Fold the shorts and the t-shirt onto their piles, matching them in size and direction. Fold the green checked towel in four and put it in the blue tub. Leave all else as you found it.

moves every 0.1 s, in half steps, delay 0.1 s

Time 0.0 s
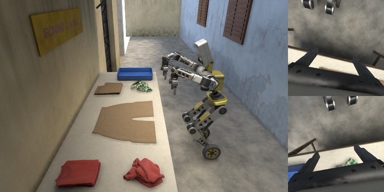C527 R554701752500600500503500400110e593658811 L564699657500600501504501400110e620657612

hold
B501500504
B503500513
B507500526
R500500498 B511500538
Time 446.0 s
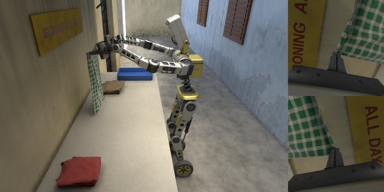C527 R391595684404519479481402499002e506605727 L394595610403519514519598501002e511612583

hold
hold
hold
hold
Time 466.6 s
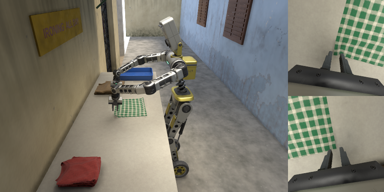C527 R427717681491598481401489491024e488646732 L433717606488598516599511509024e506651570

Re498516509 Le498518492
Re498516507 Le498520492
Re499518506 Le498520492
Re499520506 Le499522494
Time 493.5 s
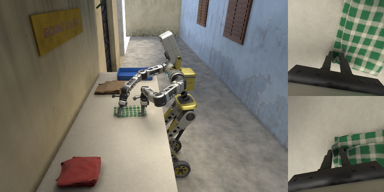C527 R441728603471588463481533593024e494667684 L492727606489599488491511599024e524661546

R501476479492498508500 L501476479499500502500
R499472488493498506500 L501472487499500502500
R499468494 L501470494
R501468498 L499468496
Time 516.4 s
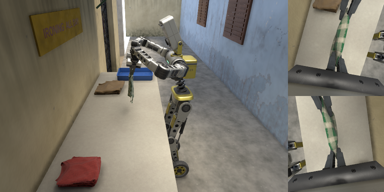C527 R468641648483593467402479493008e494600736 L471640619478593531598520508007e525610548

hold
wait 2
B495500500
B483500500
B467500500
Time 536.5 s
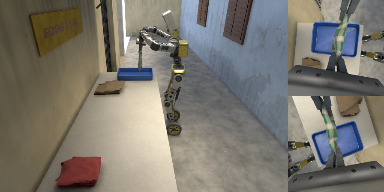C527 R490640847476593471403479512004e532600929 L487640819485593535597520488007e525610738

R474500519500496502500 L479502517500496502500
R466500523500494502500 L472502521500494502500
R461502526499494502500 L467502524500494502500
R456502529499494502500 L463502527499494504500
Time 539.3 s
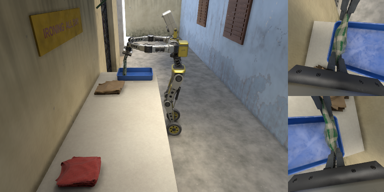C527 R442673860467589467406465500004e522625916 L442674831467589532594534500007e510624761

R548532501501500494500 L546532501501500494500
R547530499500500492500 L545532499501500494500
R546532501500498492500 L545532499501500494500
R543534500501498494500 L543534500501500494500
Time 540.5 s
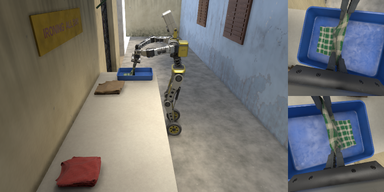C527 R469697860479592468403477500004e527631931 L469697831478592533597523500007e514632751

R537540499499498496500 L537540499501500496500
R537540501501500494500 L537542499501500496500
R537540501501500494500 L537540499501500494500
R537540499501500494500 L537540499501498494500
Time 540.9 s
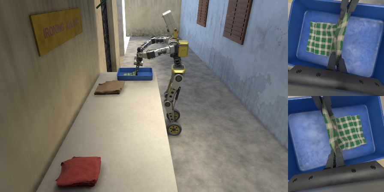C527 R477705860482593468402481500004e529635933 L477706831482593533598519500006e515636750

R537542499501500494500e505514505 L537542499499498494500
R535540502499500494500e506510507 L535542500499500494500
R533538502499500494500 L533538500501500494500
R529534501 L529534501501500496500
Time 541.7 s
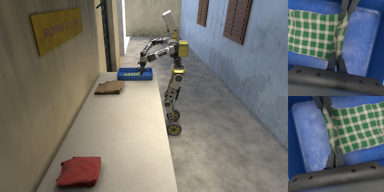C527 R490720860489594467401488499004e531641935 L490720831488594532599513500006e517644749

hold
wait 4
L498500500
Le498494500
hold
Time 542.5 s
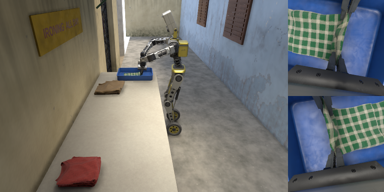C527 R490720860489594468401488499004e531641935 L489720831488594532599513500006e517643749

hold
R502504500 L504504499500500498500
R506508501500500498500 L506508499
R508512500 L508512500501500498500
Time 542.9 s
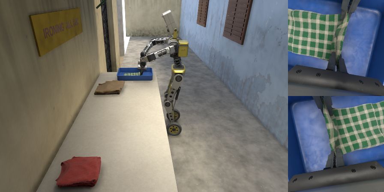C527 R490721860489594467401488499004e531641935 L490721831489594532599512500006e517644750

R510514500500500498500 L510514500
R513516501500500498500 L512518499500500498500
R515518501500500498500 L514518499499500496500
R513518501501500498500 L512518499
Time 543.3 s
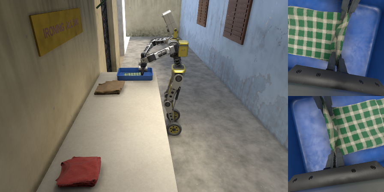C527 R493724861490594467401490500004e532643935 L493724831490594532599510500006e517646750

R512516499501500498500 L510516500
R508512500500500498500 L508512500500500498500
R506510501 L506508501
R502506501500500498500 L504506499
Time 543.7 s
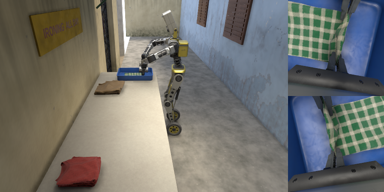C527 R495727860491594467400491500004e532645935 L495727831492594532600509500006e518647750

hold
hold
hold
R500502500500500500511 L500500500500500500509
hold
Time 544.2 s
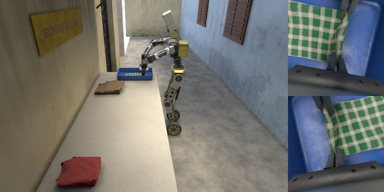C527 R495727860492594467400491500010e532645935 L495728831492594532600509500008e518647750

hold
hold
R500498500500500500510 L500500500500500500510
hold
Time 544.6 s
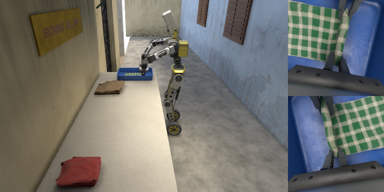C527 R495728860492594467400492500025e532645935 L495728831492594532600509500025e518647750

R500500500500500500510 L500500500500500500511
R500500500
hold
hold
R506496499500500500505 L504496501500500500504
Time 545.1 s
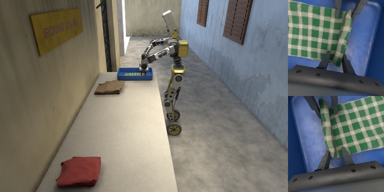C527 R495728861492594467400492500035e532645935 L495728831492594532600509500036e518647750

R510490500 L508490500
R513482501 L514482499
R516476500 L516476500
R518472500 L517470502
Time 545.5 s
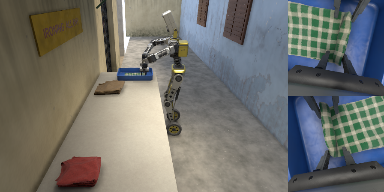C527 R497725860492594467400491500040e533643937 L497725831492594532600509500040e518646748

R516468500500500500510 L516466500500500500510
R513464501 L512466499
R508462500 L510464500
R506462501 L506462501e499478494
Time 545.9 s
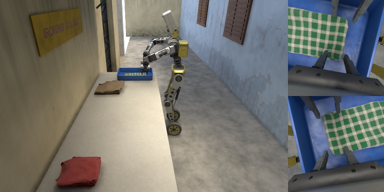C527 R501717861492594467400491500050e534639940 L500717831491594532600509500050e519643746

R506464499500500502500 L504464501500500502500e499476494
R504466499 L504466499
R502470500 L504470499
R500476500 L502476501
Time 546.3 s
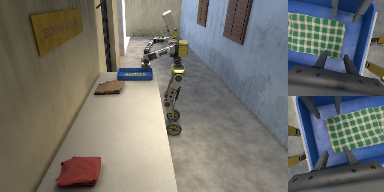C527 R502710861491594468400490500050e534636941 L501710831490594533599510500050e519639745

R500484500 L498484500500500502500
R500492500 L498492500
R500498500500500502500 L500498500
hold
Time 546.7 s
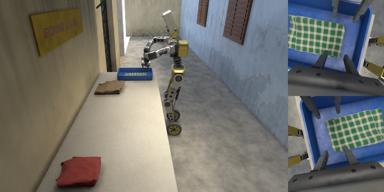C527 R502706860491594468400490500050e535634942 L501706831490594533599511500050e519637744

hold
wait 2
R500498500
Re500496500 L500498500e498500500
Le500504498
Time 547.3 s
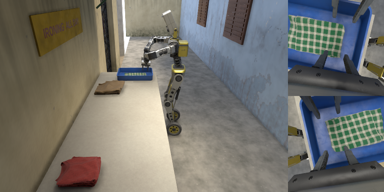C527 R502706861490594468401489500050e535634942 L501706831490594533599511500050e519637744

Re500508502 Le500508498
hold
Re503512503 Le500514498
R500498500e503518505 L500498500e501520498
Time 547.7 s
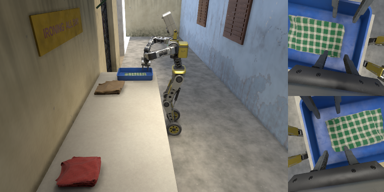C527 R502706860490594468401489500050e535635942 L501706831490594533599511500050e519639744

Re503520505 Le501520496
Re503518503 Le500518498
Re503522503 Le500522498
Re503522503 Le500522498
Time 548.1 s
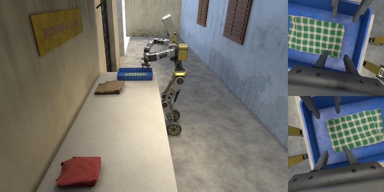C527 R502706861490594468401489500050e535640943 L502706831490594533599511500050e519644743

Re503520503 Le500522498
Re502518501 Le500520500
Re502518501 Le500520500
Re502518501 Le502518500
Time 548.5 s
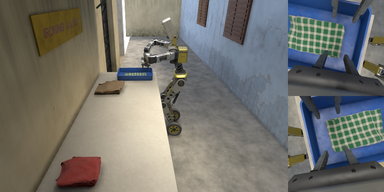C527 R502706861490594468401489500050e536644944 L502706831490594533599511500050e519649743

Re502520501 Le502520501
R500502500e504522501 L500502500e500522500
Re502518501 Le500518502
Re502512501 Le500512502
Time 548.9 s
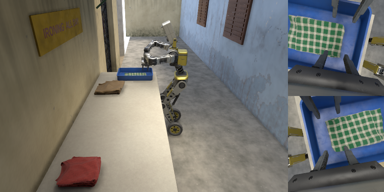C527 R502706860490594468401489500050e537649944 L502706831490594533599511500050e520653742

hold
Re500508500 L500502500e500508502
hold
hold
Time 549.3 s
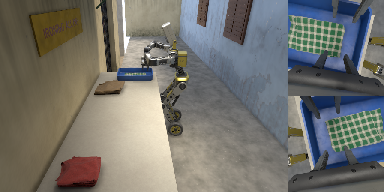C527 R502706860490594468401489500050e537650944 L501706831490594533599511500050e520654742

hold
R500502500
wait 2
L491502498498500499500
L479502497
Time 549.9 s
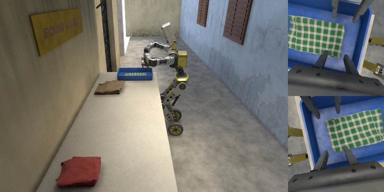C527 R502706860490594468401489500050e537650944 L501706831490594532599510500050e520654743

L466502496497500497500
L456502496497498495504
L446506497497498495500
L441508494495500495500
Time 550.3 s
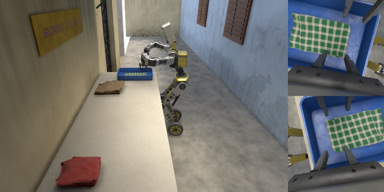C527 R502706861490594468401489500050e537650944 L491707830493595530600507501054e518655745

L439508494495500495500
L439508494497498497500
L439510494497498497500
L439512496495500495500
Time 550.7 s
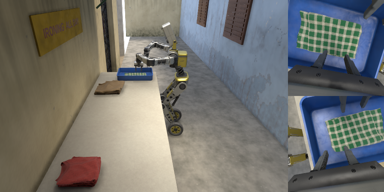C527 R502706860490594468401489500050e537650944 L478709829497596527600503501054e514656751

L440514498495500495500
L439516496495498497500
L441520496
L442522498497500497500
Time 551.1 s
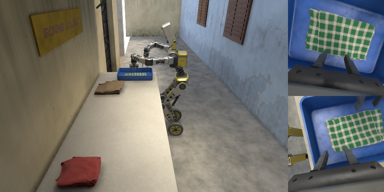C527 R502706860490594468401489500050e537650944 L464713828500597524600500502054e510658759

L442524498497500497500
L444526497498498499500
L448526498498498499500
L454524499498500499508
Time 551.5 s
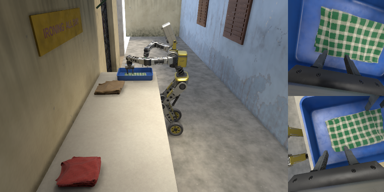C527 R502706860490594468401489500050e537650944 L452718828502598522600497502054e507662771

L465520498498500499500
L475516498
L485508499
hold
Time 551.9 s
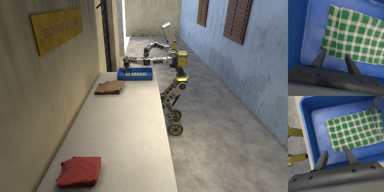C527 R502706860490594468401489500050e537650944 L446722827504598521600496502062e506663778

hold
hold
hold
L498502500
L498506500
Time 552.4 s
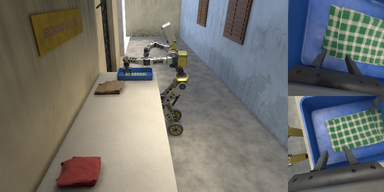C527 R502706860490594468401489500050e537650944 L446722827503598521600497502062e506664779

L496512501
L496516499
L496520501
L496520501500500500497
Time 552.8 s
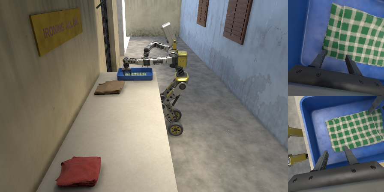C527 R502706860490594468401489500050e537650944 L445725827503598521600496502062e506665780

L496520501
L498520499
L500520500
L500518500
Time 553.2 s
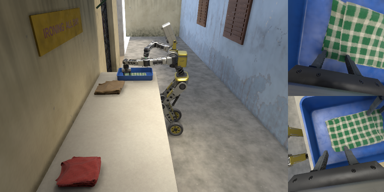C527 R502706860490594468401489500050e537650944 L445729827503598521600496502059e506668782

L500512500
L500508498
L500510498
hold
hold
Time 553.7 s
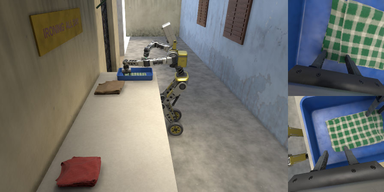C527 R502706861490594468401489500050e537650944 L445730828502598521600497502059e506668782

L498510499500500498496
L496510499500500498490
L496510499
L498508499500500498497
L496508499
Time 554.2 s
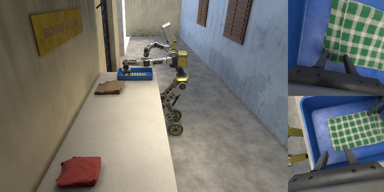C527 R502706861490594468401489500050e537650944 L443730827502598521600497502046e506668784

L496508499500500498495
L496508499
L498508499
hold
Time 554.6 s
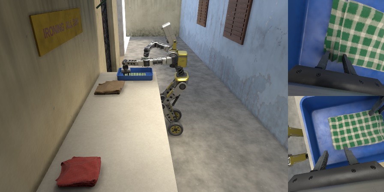C527 R502706861490594468401489500050e537650944 L442730827503598521600497502041e506668786

hold
L500506500
L498502499
L498494499
